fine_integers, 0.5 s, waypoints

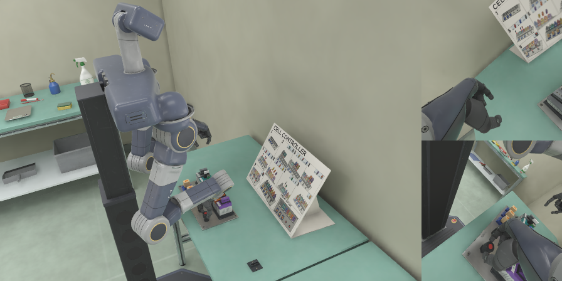R 187 -51 46, 0 0 -100, -25 97 0, 15, tips 17 26 124, 15 69 126, 7 45 69, -10 41 62, -22 40 56. L 330 322 145, 0 0 -100, -100 8 0, 24, tips 15 -19 124, 15 -73 125, 7 -43 74, -10 -40 66, -21 -39 59. Base. Camera -127 -1103 986, 29 82 -49, 92 -38 -9
18749,-5088,4577,-4013,31145,19,1534,1681,2624,12418,1466,6860,12555,659,4456,6943,-1020,4122,6227,-2175,4001,5638,33026,32161,14467,-21275,23101,-26,2392,1514,-1942,12433,1534,-7344,12519,668,-4323,7370,-963,-4002,6624,-2144,-3939,5936,0,0,0

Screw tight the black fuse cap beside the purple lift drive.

18784,-5069,4569,-4005,31139,14,67,156,3692,12454,2874,5753,12478,655,4450,6858,-1027,4114,6153,-2143,4005,5643,33007,32153,14473,-21274,23101,-19,2400,1457,-1883,12451,1464,-7370,12585,669,-4390,7309,-964,-4003,6634,-2088,-3946,5888,1,-5,-1
